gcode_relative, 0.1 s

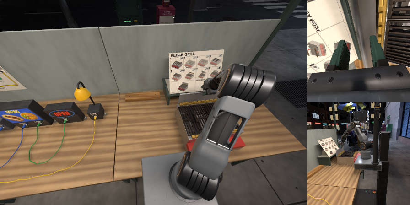R 526 -273 256, 45 0 -89, -89 0 -45, 42. Base. Head -8 50. Camera 17 155 802, 64 -9 -77, -14 -99 0

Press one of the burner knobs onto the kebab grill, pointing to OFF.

G91 G1 X-5.9 Y7.7 Z8.5 A-0.1 B1.0 C0.0 S41.6
